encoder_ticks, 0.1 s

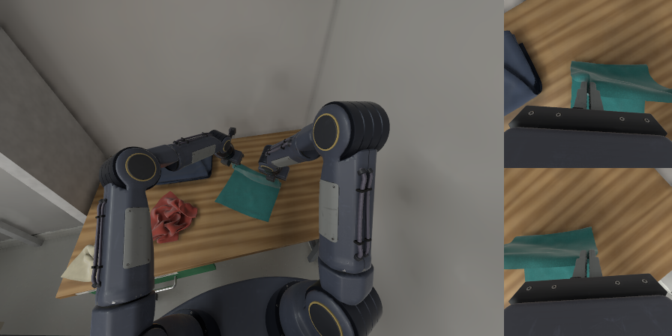R joints -18 40 -16 104 -59 31 90, 541 -226 966, 36 -26 -90, -59 -80 0, 4. L joints -13 66 18 62 -42 40 7, 658 -68 967, 36 -26 -90, -60 -80 0, 4. Torso joints 590. Base. Head -12 48. Camera 51 -17 1602, 65 -14 -74, -21 -98 0
1844,2505,1865,3230,1380,2401,3071,4,1898,2804,2249,2753,1568,2507,2131,4,590,0,0,2048,1911,2594

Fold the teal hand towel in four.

1825,2517,1860,3259,1376,2388,3105,6,1909,2784,2235,2815,1559,2478,2151,3,590,0,0,2048,1910,2596
